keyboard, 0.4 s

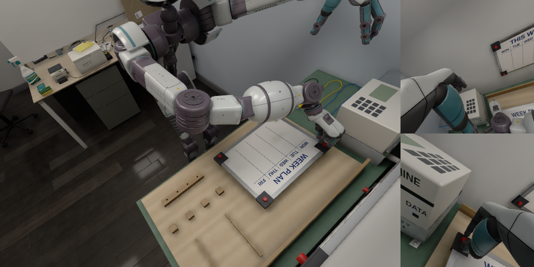R 395 810 557, 4 100 -1, 60 -4 -80, 4, tips 21 41 153, 24 74 155, 9 55 79. L 357 371 640, 0 100 0, -78 0 62, 119, tips 22 14 152, 30 -130 154, 6 -130 154. Base. Camera 891, -13 76 64, 98 18 0

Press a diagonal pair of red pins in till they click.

R> r29 z20 thumb 0 -14 0 index -2 15 0 middle 0 -2 9
